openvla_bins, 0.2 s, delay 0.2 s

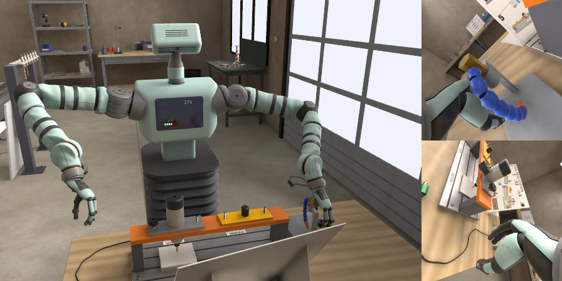R -379 230 1032, -17 98 5, 85 17 -50, 42, tips 12 12 104, 18 67 106, 4 67 105. L 386 286 1228, 1 94 34, -42 -31 85, 26, tips 13 -20 104, 18 -58 105, 4 -59 105. Base. Camera 1561, -1 -94 -34

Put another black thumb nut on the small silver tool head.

128 128 128 128 128 128 133 128 128 128 128 128 128 128 128 128 127 93 115 128 128 128 33 128 128 128 128 128 128 128 128 128 128 128 128
